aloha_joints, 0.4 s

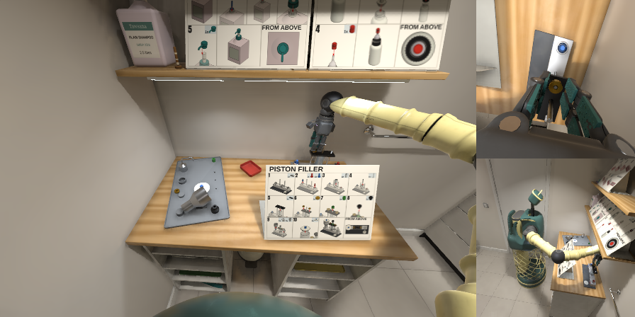R joints 108 50 72 82 102 88 -53, 851 -388 186, 0 0 -100, 99 -11 0, 31. Torso joints 630. Base. Camera 137 1 642, 79 2 -61, 3 -100 0
[1.886, 0.872, 1.258, 1.433, 1.781, 1.530, -0.932, 0.27, 0.630, 0.000, 0.000, 0.000]

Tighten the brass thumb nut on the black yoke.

[1.855, 0.875, 1.305, 1.431, 1.756, 1.551, -1.759, 0.27, 0.630, 0.000, 0.000, 0.000]
